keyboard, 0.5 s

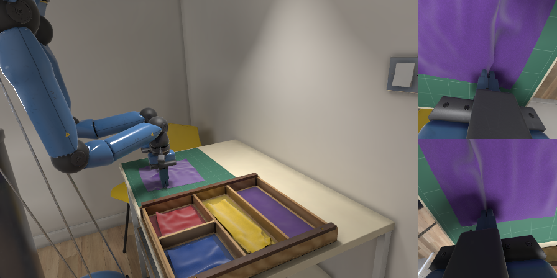R -200 479 980, 0 100 0, 93 0 36, 2. L -272 479 1163, 0 100 0, -93 0 -36, 4. Base. Camera 1286, -2 31 95, 100 7 0

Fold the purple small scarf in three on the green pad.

R> d7 r15 w3 x2 L> d8 r17 w3 x4
